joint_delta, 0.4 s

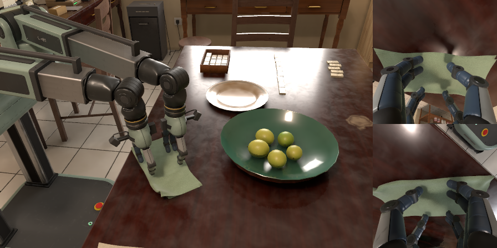R joints 1 84 97 2 -81 -128, 577 -172 27, 5 4 -100, -59 81 0, 46, tips 0 -32 145, 12 31 147, -12 31 147. L joints -24 85 254 3 -87 150, 650 -117 27, -5 -4 -100, 59 -81 0, 46, tips 0 33 146, 12 -31 147, -12 -31 147. Torso joints 579. Camera 837 -791 629, -17 80 -58, 98 18 -5

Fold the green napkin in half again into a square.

R499487501500513499501t500499500i500500500m500501500 L499490501499510501501t500500500i500499500m500499500
